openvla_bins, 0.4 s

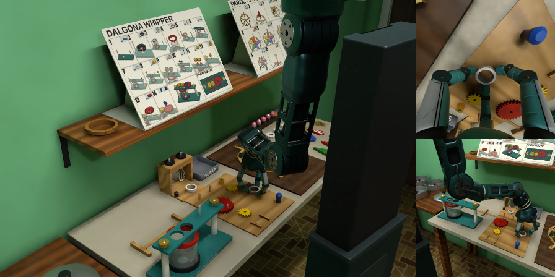R 164 177 1573, 0 89 46, -43 41 -80, 41, tips 0 -29 152, 26 15 152, -23 13 153. Base. Camera 1698, 0 -89 -45

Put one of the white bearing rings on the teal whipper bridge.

128 128 128 128 128 128 38 128 131 127 124 125 126 132 126 126 128 128 128
